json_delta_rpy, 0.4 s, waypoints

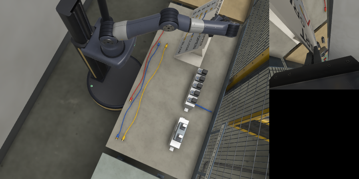R 589 363 1100, -41 61 -68, -86 -1 51, 3. Base. Camera 502 -540 2292, -14 24 -96, 91 41 -3

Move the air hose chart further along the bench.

{"arm": {"position": {"x": 0.2, "y": -0.4, "z": -0.1}, "rotation": {"roll": -0.1, "pitch": 0.1, "yaw": 0.0}, "grip": 0.36}, "base": {"forward": 0.0, "left": 0.1, "turn_left": 0.0}}
